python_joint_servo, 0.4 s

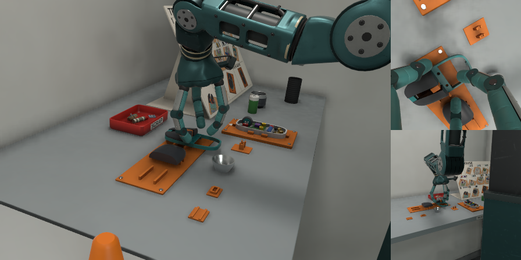R joints 30 5 95 -32 -87 -132, 321 -211 46, -20 10 -97, -10 99 12, 55, tips 0 -48 152, 9 5 152, -42 24 153. Torso joints 813. Base. Camera 408 441 307, -9 -92 -38, -99 7 8
arm.servo_j([0.531, 0.079, 1.661, -0.556, -1.511, -2.312])
arm.gripper.move(0.055)
arm.move_thumb(0.000, -0.048, 0.152)
arm.move_index(0.009, 0.005, 0.152)
arm.move_middle(-0.042, 0.024, 0.153)
torso.move(0.813)
base.move(0.000, 0.000, 0.000)

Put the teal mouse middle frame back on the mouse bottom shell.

arm.gripper.move(0.049)
arm.move_thumb(0.000, -0.045, 0.152)
arm.move_middle(-0.037, 0.021, 0.152)
